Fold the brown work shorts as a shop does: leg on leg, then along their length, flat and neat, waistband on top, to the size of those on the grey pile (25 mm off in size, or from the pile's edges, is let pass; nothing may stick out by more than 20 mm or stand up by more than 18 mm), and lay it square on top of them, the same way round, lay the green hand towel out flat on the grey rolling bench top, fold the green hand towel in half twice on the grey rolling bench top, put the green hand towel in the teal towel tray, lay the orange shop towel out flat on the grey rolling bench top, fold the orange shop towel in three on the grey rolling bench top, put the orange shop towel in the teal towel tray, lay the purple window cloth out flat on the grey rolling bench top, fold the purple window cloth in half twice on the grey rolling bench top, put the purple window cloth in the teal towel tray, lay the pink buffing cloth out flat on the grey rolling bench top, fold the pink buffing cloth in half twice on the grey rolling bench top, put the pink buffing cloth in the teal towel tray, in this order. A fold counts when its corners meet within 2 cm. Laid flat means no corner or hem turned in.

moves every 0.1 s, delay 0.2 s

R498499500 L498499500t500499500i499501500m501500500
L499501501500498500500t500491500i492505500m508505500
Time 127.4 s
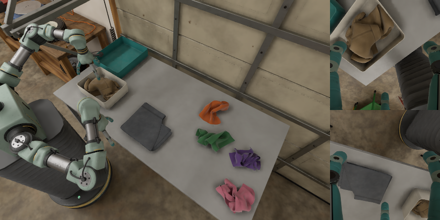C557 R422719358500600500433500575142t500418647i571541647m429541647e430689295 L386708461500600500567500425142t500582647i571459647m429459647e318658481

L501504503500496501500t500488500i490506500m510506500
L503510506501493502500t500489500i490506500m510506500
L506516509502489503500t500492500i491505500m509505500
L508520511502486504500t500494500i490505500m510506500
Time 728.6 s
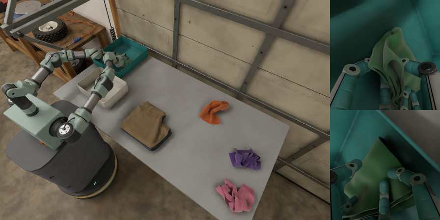C557 R413777555527575561469567432040t500446647i513506646m486506647e402726449 L390778568544572554546431556024t500529647i513492646m486492647e302724504

Lt500507501
Lt500507500
L500499499t500506500
Lt500506500
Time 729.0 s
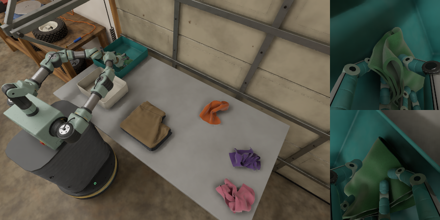C557 R413777555527575561469567432040t500446647i513506646m486506647e402726449 L390778568544572554546431556030t500537648i513492646m486492647e302724504

Lt500506500
Lt500506500
Lt500506499
Lt500506499
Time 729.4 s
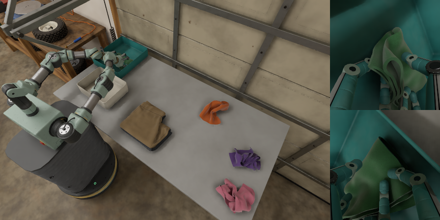C557 R413777555527575561469567432040t500446647i513506646m486506647e402726449 L390779568544572554546431556035t500544648i513492646m486492647e302724504

Lt500506499
L499498497500500501500t500505499
L498498496499500502500
L496498495497500503500t500502500
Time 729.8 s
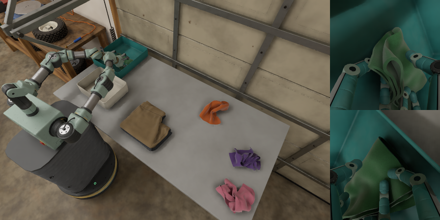C557 R413777555527575561469567432040t500446647i513506646m486506647e402726449 L390779568544572554546431556040t500552647i513492646m486492647e302724504

L495499494495500504500
L494498492493500505500
L493498491492500506500
L492497490492500506500
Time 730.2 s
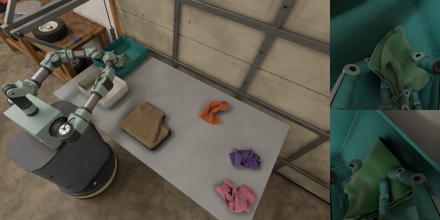C557 R413777555527575561469567432040t500446647i513506646m486506647e402726449 L388779567541576550549435558041t500554646i513492646m486492647e303723503

L492497489492500506500
L492497489493500505500
L491498489493500505500
L491499490493500506500
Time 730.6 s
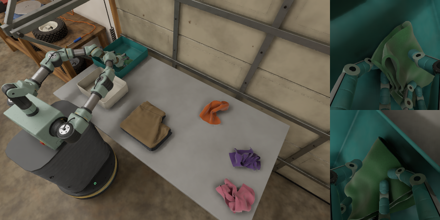C557 R413777555527575561469567432040t500446647i513506646m486506647e402726449 L386778563535584542553445565041t500554647i513492646m486492647e304721502

L492500490492500507500
L494500490492500507500
L494500491492500506500
L494499492493500505500
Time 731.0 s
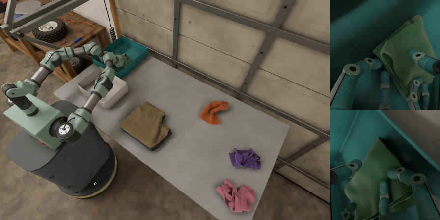C557 R413777555527574561469567432040t500446647i513506646m486506646e402726449 L383778560530589535556454569041t500554647i513492646m486492647e305720502

L495499493494500504500
hold
hold
hold
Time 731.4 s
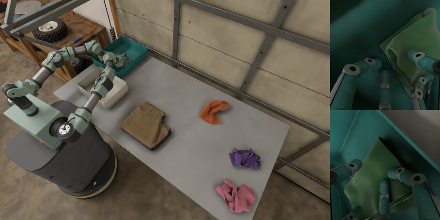C557 R413777555527575561469567432040t500446647i513506646m486506646e402726449 L381779558524593527559464572041t500554647i513492646m486492647e309720500

hold
R500496497 L499495499
R500491497 L500492499
R499484496 L500486500
R498480495499500501500 L500483500
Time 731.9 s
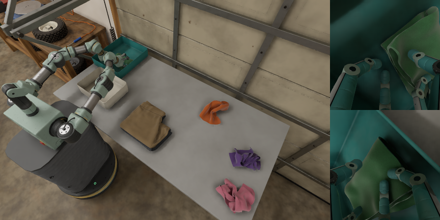C557 R413776555527575561469567432040t500446647i513507646m486506647e402726449 L381778558523594525559466573041t500554647i513492646m486492647e311720499

R496478491495500504500 L499480499
R493479487490500507500 L499481498
R488484482488500509500 L499484497
R486488477488500509500 L499487497
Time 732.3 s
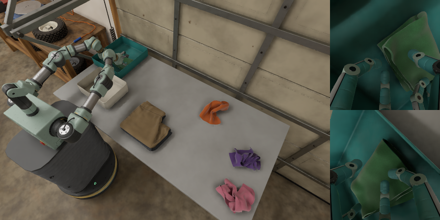C557 R412770553524579556467561428041t500446647i513507646m487507647e400721449 L381772558523594525559466573041t500554647i513492646m486492647e312717498

R487493476490500508500 L498490497
R489495477491500507500 L499492497
R491496482493500505500 L498495497
R494498486495500504500 L498497497
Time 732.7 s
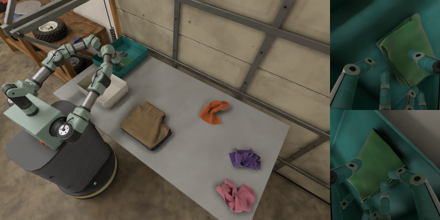C557 R408767546516588545461547421041t500446647i513507646m487507647e400717448 L381768558523594525559466573041t500554647i513492646m486492647e313715497

R497499491
hold
hold
hold
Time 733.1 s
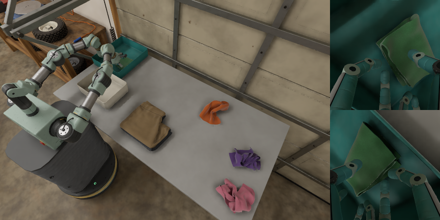C557 R406767543513590541460542419041t500446647i513507646m487507647e401716447 L381768558523594525559466573041t500554647i513492646m486492647e312715498

hold
hold
R498499497 L498499497
hold
L498498497
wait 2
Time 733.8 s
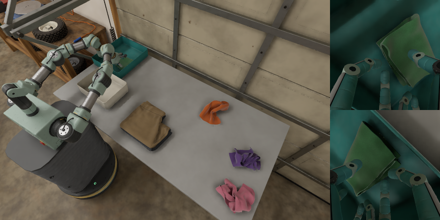C557 R406767542513590541460542419041t500446647i513507646m487507647e401716447 L381768558523594525559466573041t500554647i513492646m486492647e312715498

hold
R499500497500501499500 L500501498
R498502497499502499500 L501502498501500500500
R496505497499503499500 L502505498502500499500
R495507496498504499500 L502507499503500499500
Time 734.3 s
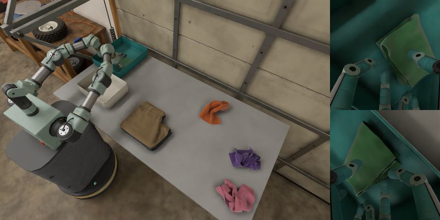C557 R406767542513590541459543419041t500446647i513507646m487507647e401716447 L381768558523594525559466573041t500554647i513492646m486492647e312715498

R495509495498505498500 L503509500503500499500
R495510495498506497500 L504509500503500498500
R496512495498506497500 L503510500503500498500
R497513496498505498500 L500511499503500499500
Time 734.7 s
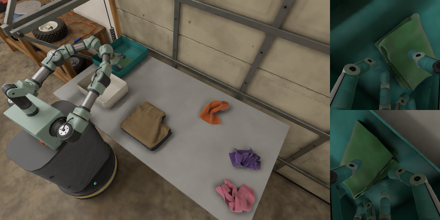C557 R404770542517591538456541420041t500446647i513507646m487507647e399717449 L382771558524593528559463572041t500554647i513492646m486492647e311717498

R498513497 L499512499
R499513498 L499512498
R500512498 L499513497
R501511498 L499512498501500499500
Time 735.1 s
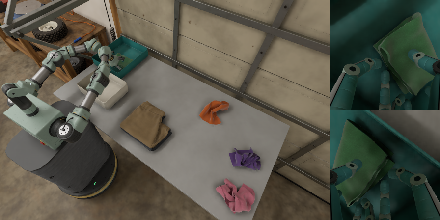C557 R404775541521591535452541422041t500446647i513507646m487507647e396720450 L383776559525592531558460571041t500554647i513492646m486492647e310719500

R503508500503500498500 L501508501503500497500
R505504503506500496500 L503503504505500495500
R507501505507500495500 L506499506506500495500
R508499506507500496500 L507498508506500495500
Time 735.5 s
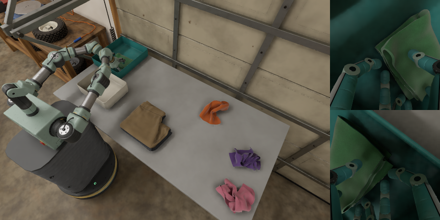C557 R404780542522590536453543423041t500446647i513507646m487507647e398722450 L383780559527591533558457570041t500554647i513492646m486492647e308721501

R508498507507500496500 L508498508507500495500
R507498508507500496500 L507499509507500494500
R506498509507500496500 L507499508506500495500
R505499508506500496500 L506498507505500495500
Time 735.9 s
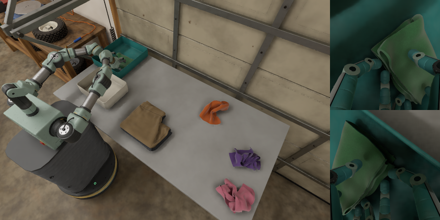C557 R407780545527586544456552427041t500446647i513507646m487507647e400722449 L386780563532586540555449566041t500554647i513492646m486492647e307722501

R505500506505500497500 L505498504505500496500
R503500503504500498500 L503498503504500497500
R502499501
hold
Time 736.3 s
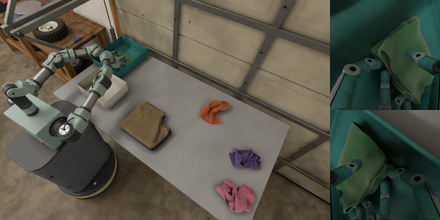C557 R409780549531581550458559431041t500446647i513507646m487507647e399724449 L389780566537581545551441563041t500554647i513492646m486492647e307724502

hold
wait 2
L499498498
hold
L499497499
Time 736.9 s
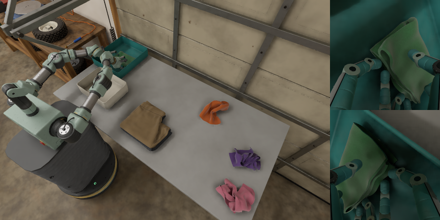C557 R410780550531580551458560432041t500446647i513507646m487507647e400724449 L389779567538580546551440562041t500554647i513492646m486492647e307724502

hold
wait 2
R500498499501500499500 L501499499501500499500
R501498501503500498500 L502499501502500498500
R502498503504500497500 L503499504504499497500
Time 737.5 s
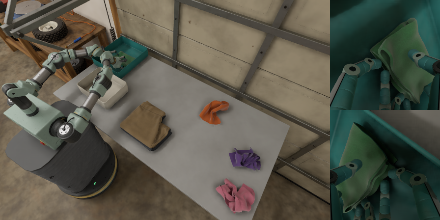C557 R410780550531580551458560432041t500446647i513507646m487507647e399724449 L389779567538580546551440562041t500554647i513492646m486492647e307724502

R504498504505500496500 L503499506505499496500
R506497506507500496500 L505499507506500495500
R507498507508500496500 L506500508507500494500
R508499507508500496500 L507500508507500494500
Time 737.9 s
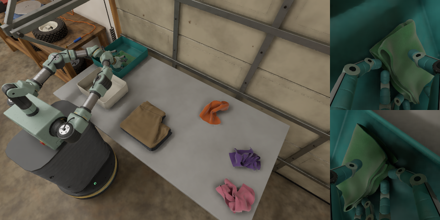C557 R411779552534576555461565435041t500446647i513507646m487507647e399725449 L390779569540576550548435559041t500554647i513492646m486492647e307725502

R507500507507500496500 L507500508507500495500
R507499507506500496500 L506499507506500496500
R507498507505500496500 L505499506505500496500
R505498506504500497500 L503499505504500496500
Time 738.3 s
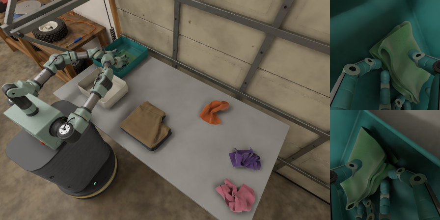C557 R414779556538568562464573442041t500446647i513507646m487507647e400727450 L394779574546568557543427553041t500554647i513492646m486492647e307728502

R504498503504500498500 L502498503503500497500
hold
L500498498
hold
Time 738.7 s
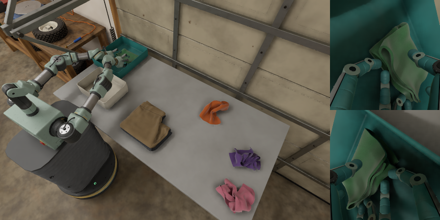C557 R416779559540564565466577445041t500446647i513507646m487507647e399729450 L395779576548564559540424550041t500554647i513492646m486492647e308730502

hold
hold
R499498496499500500500 L498497496499500501500
R497497494497500501500 L496496494498500502500
R495494492496500503500 L494492491497501503500
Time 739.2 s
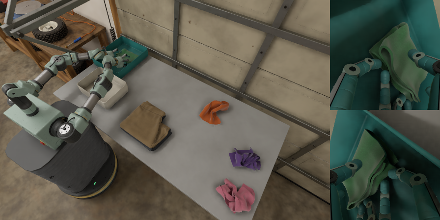C557 R416779558540564565467577445041t500446647i513507646m487507647e399729450 L395780576548565559541424550041t500554647i513492646m486492647e308730502

R492491490495500504500 L493490489496501504500
R492488490495500504500 L493486489495501504500
R492485490496499503500 L493484490496500503500
R494483492496499502500 L493481491497500503500
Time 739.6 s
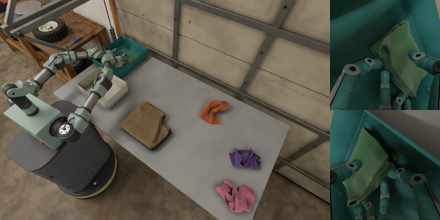C557 R414777556538569561464572441041t500446647i513507646m487507647e399726450 L393777573546570556544428554041t500554647i513492646m486492647e306726502

R496480494497500502500 L494481492498500503500
R498482496 L496481493498500502500
R499483496498500501500 L497484495498500501500
R500486497 L499487497498500501500
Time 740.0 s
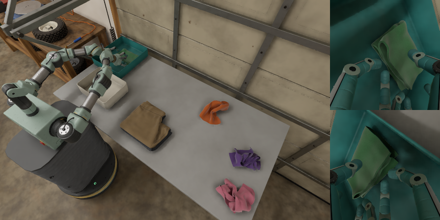C557 R412771554535573559462568438041t500446647i513507646m487507647e399721449 L391771570543573553547431556041t500554647i513492646m486492647e305721502

R500489497499500501500 L499490498
R500494497 L500493498
hold
R500498497 L499498498
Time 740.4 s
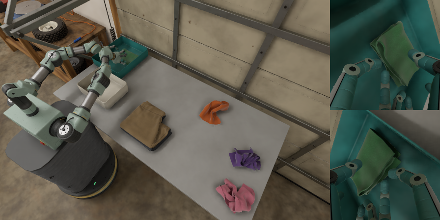C557 R412768554535574558461567437041t500446647i513507646m487507647e398720449 L391767570543574552547433557041t500554647i513492646m486492647e305720502

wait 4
L499498498
R500495497e495500503 L499495498e506497498
R500489497e495494503 L499489498e506491498
R499480497e495487503 L500480498e506485498
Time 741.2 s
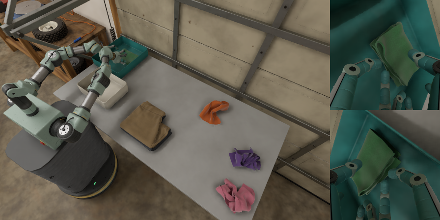C557 R412767554535574557461567437041t500446647i513507646m487507647e398719449 L391767570543574552547433557041t500554647i513492646m486492647e305719502

R499474497e495483503 L500473497e505482498
R499473497e495482503 L499472497e505481498
R500476497e495484503 L499476498e505483499
R500478497e495485503 L499478498e505484499
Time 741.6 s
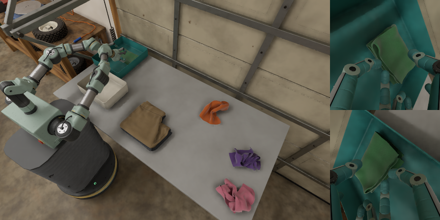C557 R412759554535574558461567437041t500446647i513507646m487507647e397712449 L391759570543574552547433557041t500554647i513492646m486492647e306711501

R500480498e496487503 L500481498e505486499
R499479498e496485503 L500479498e505484499
R499477497e496483503 L499477498e505482499
R499476497e496483502 L499476498e505482499
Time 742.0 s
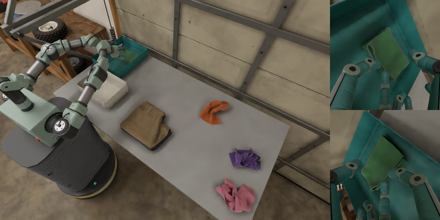C557 R412752554535574557461567437041t500446647i513507646m487507647e397705449 L391752570543574552547433557041t500554647i513492646m486492647e306704501

R500476496e496484502 L499476497e504482499
R500479497e496486503 L499479497e505485499
R500479497e496486503 L499479498e505485499
R499481497e496486503 L499480498e505486499
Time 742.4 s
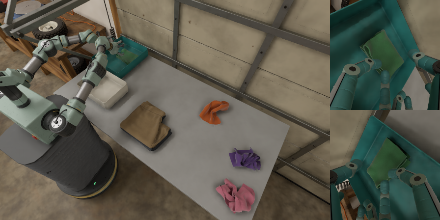C557 R412744554535574557461567437041t500446647i513507646m487507647e397698449 L391744570543574552547433557041t500554647i513492646m486492647e306697501

R499480497e496486503 L499480498e505486499
R500480497e496486503 L499480497e505486499
R500479497e496487503 L499480498e505486499
R499481497e497487503 L499480498e506486499
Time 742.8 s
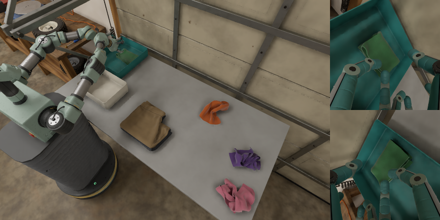C557 R412737554535574557461567437041t500446647i513507646m487507647e397689449 L391736570543574552547433557041t500554647i513492646m486492647e305688501

R499485497e497488503 L499484498e505488500
R500491497
hold
hold
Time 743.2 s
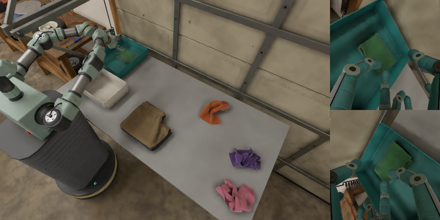C557 R412731554535574558461567437041t500446647i513507646m487507647e397683449 L391731570543574552547433557041t500554647i513492646m486492647e305682501

hold
hold
hold
R499498496
